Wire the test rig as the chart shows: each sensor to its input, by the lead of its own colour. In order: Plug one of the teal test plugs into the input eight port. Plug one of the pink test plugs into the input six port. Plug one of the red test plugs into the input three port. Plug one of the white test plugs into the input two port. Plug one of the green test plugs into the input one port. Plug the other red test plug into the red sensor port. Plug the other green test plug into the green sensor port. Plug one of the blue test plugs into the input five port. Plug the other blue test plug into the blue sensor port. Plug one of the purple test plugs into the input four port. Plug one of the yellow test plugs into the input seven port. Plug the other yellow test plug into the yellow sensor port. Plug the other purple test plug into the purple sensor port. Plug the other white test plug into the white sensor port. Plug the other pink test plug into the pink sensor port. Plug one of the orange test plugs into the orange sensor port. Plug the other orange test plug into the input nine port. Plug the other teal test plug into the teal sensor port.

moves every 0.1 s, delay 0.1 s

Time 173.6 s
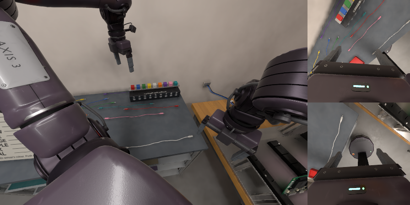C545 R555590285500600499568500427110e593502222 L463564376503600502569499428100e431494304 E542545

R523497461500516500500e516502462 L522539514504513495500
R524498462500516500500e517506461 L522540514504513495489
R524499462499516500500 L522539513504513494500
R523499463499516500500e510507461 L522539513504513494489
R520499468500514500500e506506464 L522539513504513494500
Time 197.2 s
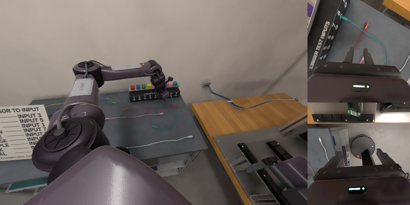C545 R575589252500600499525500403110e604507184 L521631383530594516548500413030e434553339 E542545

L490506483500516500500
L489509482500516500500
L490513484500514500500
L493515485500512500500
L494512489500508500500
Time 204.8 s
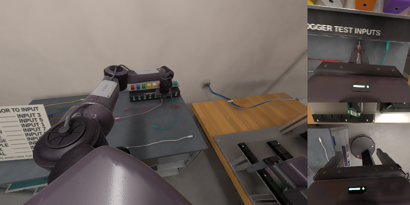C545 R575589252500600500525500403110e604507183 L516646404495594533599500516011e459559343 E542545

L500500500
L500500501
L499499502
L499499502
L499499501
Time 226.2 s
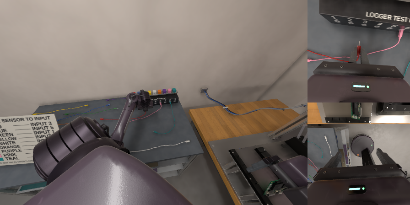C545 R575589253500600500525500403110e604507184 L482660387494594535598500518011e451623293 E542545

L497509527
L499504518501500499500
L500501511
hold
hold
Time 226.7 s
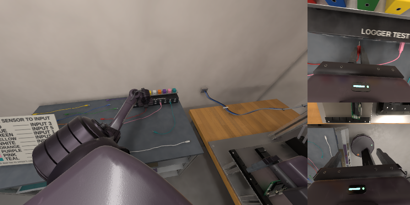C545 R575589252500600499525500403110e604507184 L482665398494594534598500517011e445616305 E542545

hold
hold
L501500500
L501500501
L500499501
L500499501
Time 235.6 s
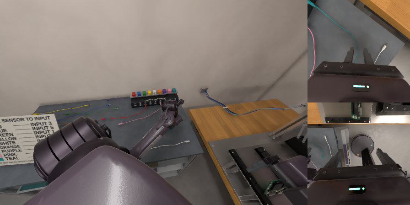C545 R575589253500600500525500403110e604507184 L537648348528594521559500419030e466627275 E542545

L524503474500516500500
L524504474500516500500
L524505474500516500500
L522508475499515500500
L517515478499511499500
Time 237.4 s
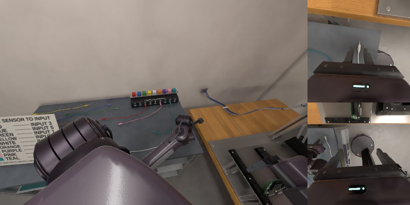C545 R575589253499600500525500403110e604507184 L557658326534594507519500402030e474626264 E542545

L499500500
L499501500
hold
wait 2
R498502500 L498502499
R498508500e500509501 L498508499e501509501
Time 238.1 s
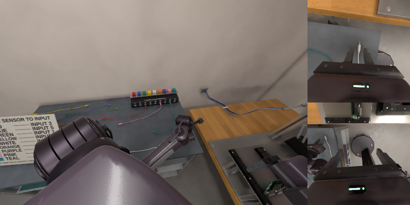C545 R575589253499600500525500403110e604507184 L557659326534594507519500402030e474626264 E542545

R499516499e500518501 L499516500e501518502
R499522499e500522501 L499521500e501522501
R499522500e500521502 L499522500e502521500
R498518500e500520501 L499519500e501521502
R498511500e499514501 L499511500e501515503
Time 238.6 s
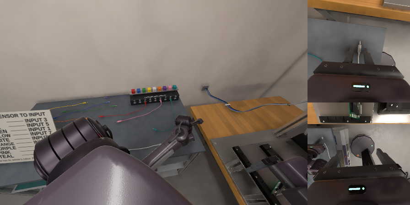C545 R575590253499600499525500403110e604506184 L557659326534594507519500402030e474625263 E542545

hold
hold
hold
hold
hold
L499500500500500500470
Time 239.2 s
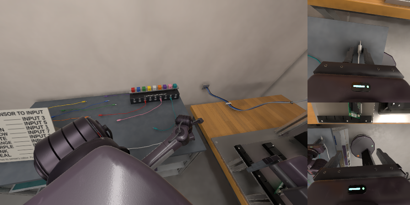C545 R575589253499600500525500403110e604507184 L557659326534594507519500402030e474626264 E542545

hold
hold
hold
hold
hold
hold
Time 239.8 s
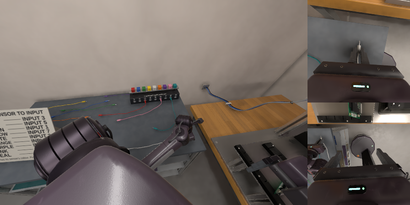C545 R575589253499600500525500403110e604507184 L557659326534594507519500402011e474626264 E542545

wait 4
L499495500502500500500e495501500
L498489501504500499500
L496480502506500498500
L493472503509499498500
L482470507509495498500
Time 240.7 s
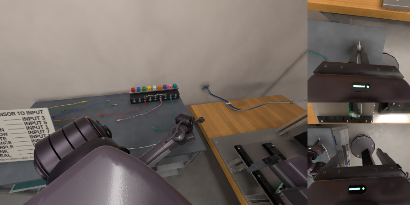C545 R575589253499600500525500403110e604507184 L556652327535593514520507402011e470627266 E542545

L470472513506490497500
L461477517503487497500
L457482519502485498500
L456485519501484498500
L456485520501484498500
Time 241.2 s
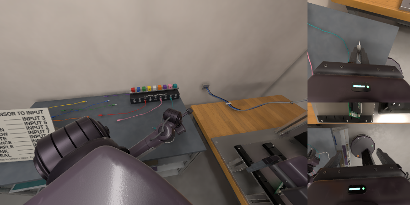C545 R575589253499600500525500403110e604507184 L538639335534589530541515410011e453627273 E542545

L456485520501484498500e477496504
L457486520501484498500e479495505
L459488520501484498500e481495504
L461491520501483499500e482495504
L464494520501483500500e484495506
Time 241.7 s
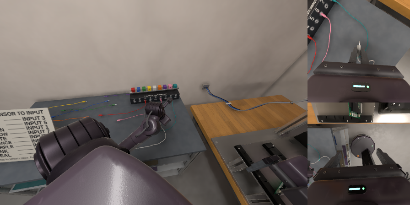C545 R575589253499600500525500403110e604507184 L514632346527587541567513427011e441625273 E542545

L466497520501484500500e486495507
L468499520501484499500e488495508
L470502519500483500500e489495510
L472505519500483500500e490495512
L474506520500483500500e491495513
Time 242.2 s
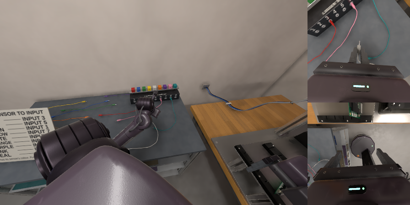C545 R575589253500600500525500403110e604507184 L495632358512587548588513455011e433621277 E542545

L477508520499483500500
L479509518499484501500
L480510518499484501500e496495512
L481510518499483500500e501498508
L481511518499483500500e503500508
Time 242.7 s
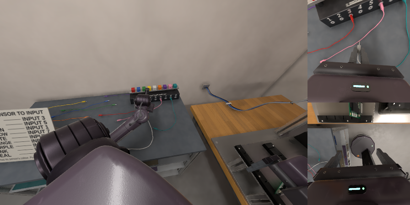C545 R575589253500600500525500403110e604507184 L485637368497588548597513482011e431620283 E542545

L481512518499484500500e503499511
L481513520498484499500e507500514
L482514523498484498500
L485516530495487496500
L489518535493491493500
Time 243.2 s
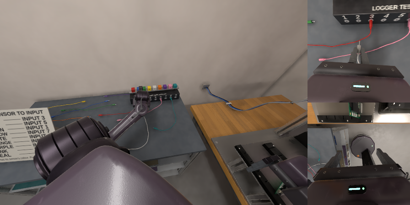C545 R575589253500600500525500403110e604507184 L475645380485590541599511512011e434620288 E542545

L494517532493496492500
L497513526494499493500
L497508518496500495500
L498504510497500496500
L499501504
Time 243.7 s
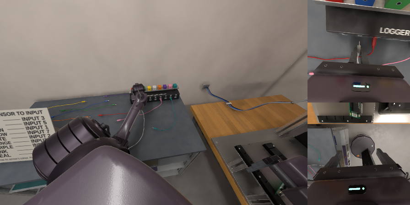C545 R575589252500600499525500403110e604507184 L471653395494595529599501517011e456622295 E542545

hold
L500499499
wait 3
L500499498
hold
hold
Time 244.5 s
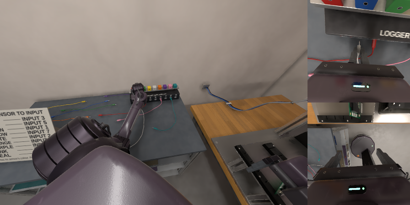C545 R575589252500600499525500403110e604507184 L471653396495596529599500517011e458622296 E542545

hold
L500499500
L499498501
L498498502
L499499503
L499499503
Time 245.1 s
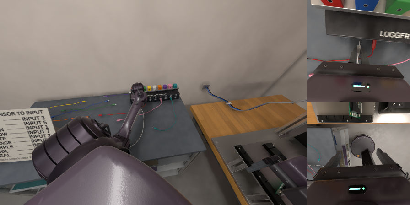C545 R575589252500600499525500403110e604507184 L471653396495596529599500517011e458622297 E542545

L499498503
L499498503
L499499502
hold
L499499500
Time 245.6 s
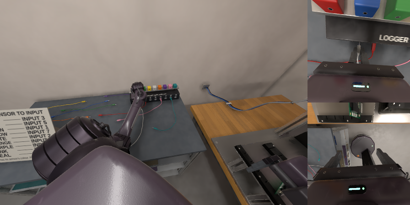C545 R575589252500600500525500403110e604507184 L471653399495596529599500517011e459621298 E542545

hold
hold
L499499502
L499499505
L498499506
L498499507
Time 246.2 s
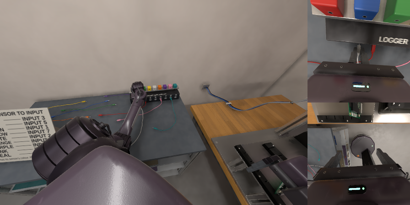C545 R575589253500600500525500403110e604507184 L471653400495596528599500517011e459621300 E542545

L498499507
L498500508
L498500508
L498499507
hold
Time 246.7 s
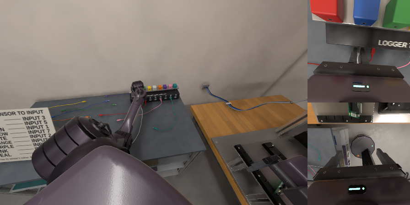C545 R575589253499600500525500403110e604507185 L470653402495596527599500517011e460620302 E542545

hold
hold
L499499504
L499499501
L500499499
L500499498
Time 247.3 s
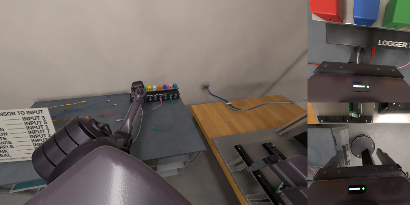C545 R575589253499600499525500403110e604507184 L470653402495596528599500517011e460620302 E542545

L500499497
L500499496
hold
hold
L500498496500500500519
hold
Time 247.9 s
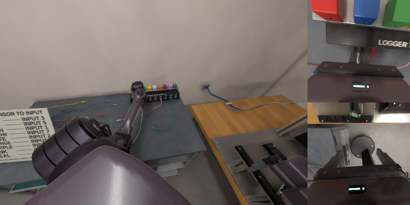C545 R575589252500600499525500403110e604507183 L470653401495596529599500517011e460621299 E542545

hold
L500498496499500500500
hold
hold
hold
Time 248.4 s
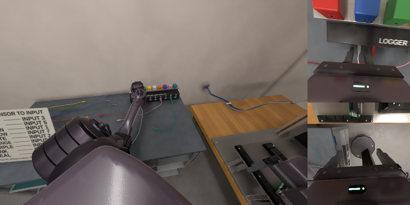C545 R575589252500600500525500403110e604507184 L470652400495596529599500517030e460621300 E542545

hold
hold
hold
L500495499502500500500
L501489499504500501500
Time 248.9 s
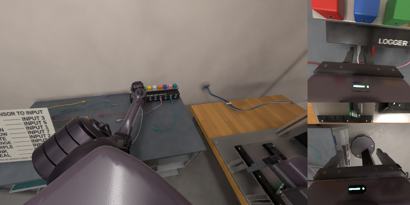C545 R575589252500600499525500403110e604507184 L470652400495596529599500517030e460621300 E542545

L501480499507500501500
L498473499509501501500
L491471498510505503500
L484472498511508504500
L476481498509511504500
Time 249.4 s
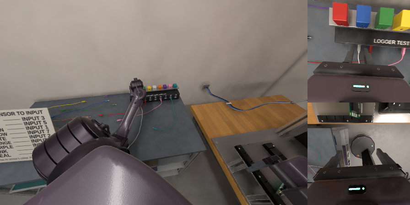C545 R575589252500600499525500403110e604507184 L468640400494590544599501512030e454622295 E542545

L470491497506514504500
L468497495504515504500
L469498495504515504500
L471499496503515504500
L473500497502515503500
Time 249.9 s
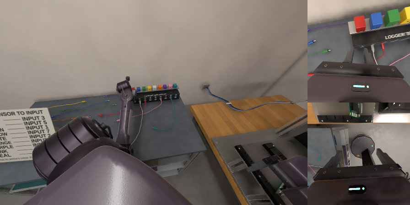C545 R575589253500600499525500403110e604507184 L454636399500585553599507488030e465625288 E542545

L474500498501515503500
L476500499500515502500
L478500499499515502500
L479500499499515502500
L480500499499515502500
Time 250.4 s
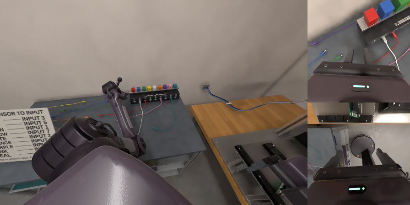C545 R575589253500600499525500403110e604507184 L440637398512584552591512460030e477620296 E542545

L481500500498515502500
L482500501498515503500
L483501501498515503500
L484501500497515502500
L483501500497515503500
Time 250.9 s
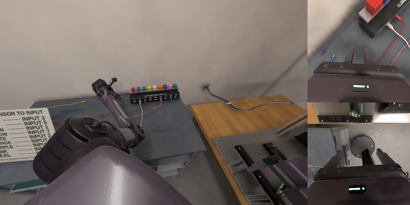C545 R575589253500600500525500403110e604507184 L430638399522587544574514435030e474615308 E542545

L483501501497514503500
L484501501498514503500
L484501501498515503500
L484501501498515504500
L484501501498514504500
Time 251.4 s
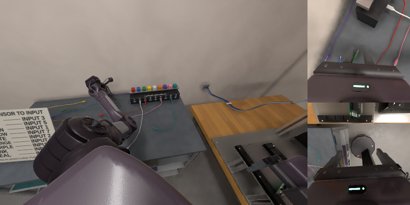C545 R575589252500600500525500403110e604507184 L421639400529590532552513416030e464610317 E542545

L484502500498514503500
L485505500497514502500
L488509499495514502500
L494511497493511500500
L499511496492507499500
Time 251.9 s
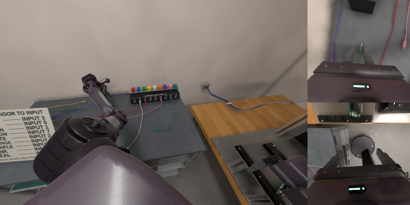C545 R575589252500600500525500403110e605507184 L413643400531594515524508403030e449603322 E542545

L500508497494504499500
L500504497497502499500
hold
hold
hold
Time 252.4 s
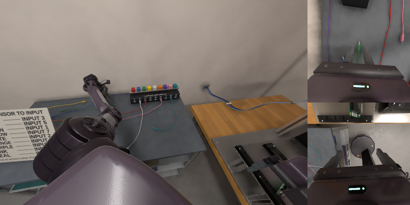C545 R575589252500600499525500403110e605507184 L413646399534594506519500402030e446602323 E542545

L501501499
L501504499
L501508498
L501511498499499501500
L501514498
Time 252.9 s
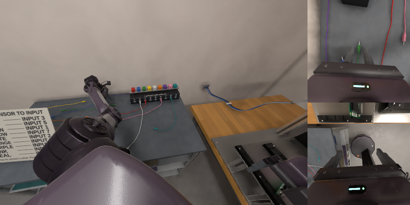C545 R575589252500600499525500403110e605507184 L413649399534594506519500402030e446602323 E542545

L500515498
L500514498
L500512499
L500508499
L500504498
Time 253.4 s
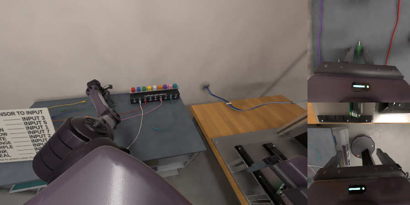C545 R575589252500600499525500403110e605507184 L413658399533594506520499402030e444603321 E542545

L500501498
hold
hold
L500499499501500500470
hold
hold
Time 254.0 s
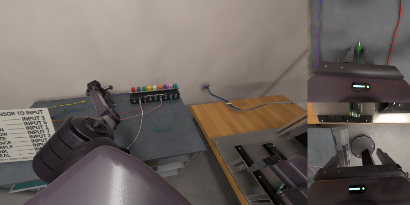C545 R575589252500600499525500403110e605507184 L413659399533594506520500402030e444603321 E542545

hold
hold
hold
hold
hold
L501494499501500500500
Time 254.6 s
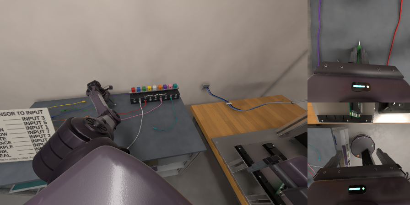C545 R575589252500600499525500403110e605507184 L413659399533594506520500402011e445604321 E542545

L501488499503500500500
L501480500507499501500
L503475499509497501500
L511478497509493500500
L519484495508488499500
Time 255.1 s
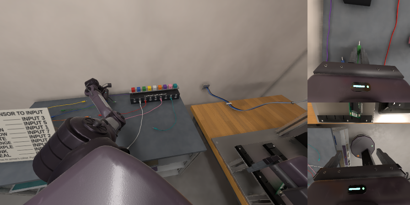C545 R575589252500600499525500403110e605507184 L414650399531593518523511403011e451606320 E542545

L523490493506486498500
L523494492505485498500
L523495491505485499500
L522495490506485499500
L522494491506486499500
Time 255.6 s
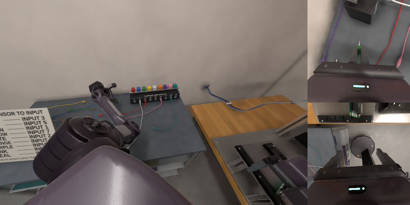C545 R575589252500600499525500403110e604507184 L426646396525590537549521415011e469614311 E542545

L523494492505486500500
L522495492505485500500
L521496491505485500500
L520496491503484500500
L519497491502484499500
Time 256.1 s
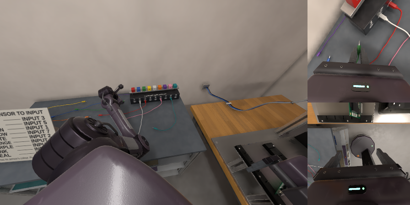C545 R575589253500600499525500403110e604507184 L439643392511585551573528437011e480622291 E542545

L518498491501484498500
L517500492500484498500
L517502492499484497500
L516503493498484496500
L514503494497485495500
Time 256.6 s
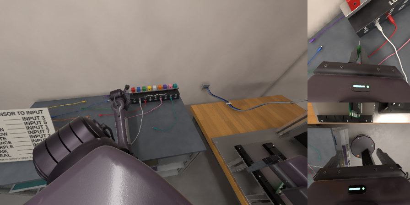C545 R575589253500600499525500403110e604507184 L448643388499585552588525460011e471626277 E542545

L513505494496485494500
L513505495496485493500
L512505495497485493500
L512506495497485494500
L512506497497485493500
